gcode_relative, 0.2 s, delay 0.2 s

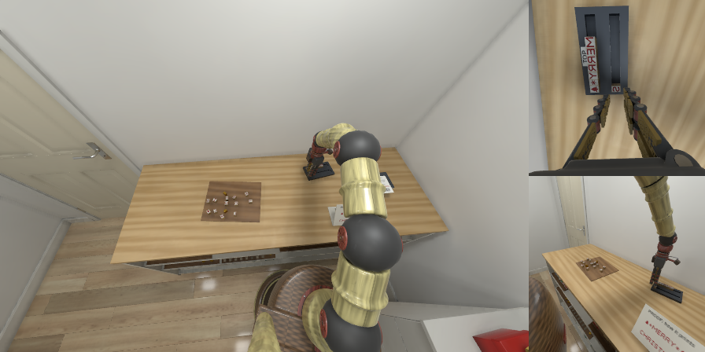R 730 107 919, 0 0 -100, -85 -52 0, 28. Base. Camera 50 211 1833, 53 14 -84, 26 -96 0

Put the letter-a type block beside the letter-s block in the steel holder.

G91 G1 X-30.0 Y44.4 Z0.1 A-0.1 B-0.2 C0.4 S28.4
